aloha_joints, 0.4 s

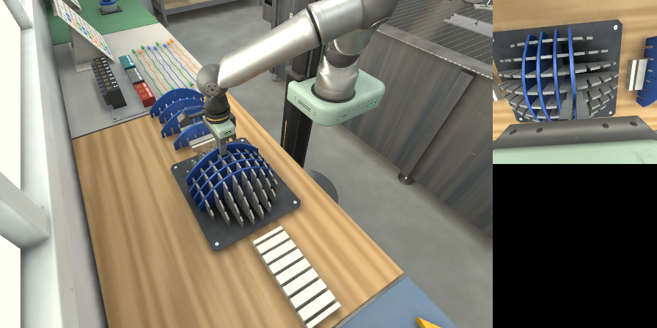R joints 37 50 -63 100 50 63 -28, 134 -518 125, 0 0 -100, -100 -1 0, 5. Torso joints 562. Base. Camera 662 -721 674, -59 32 -74, 49 87 -2
[0.652, 0.876, -1.094, 1.747, 0.877, 1.094, -0.486, 0.04, 0.562, 0.000, 0.000, 0.000]

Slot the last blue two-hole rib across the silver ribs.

[0.668, 0.906, -1.064, 1.759, 0.911, 1.059, -0.507, 0.00, 0.563, 0.000, 0.000, 0.000]
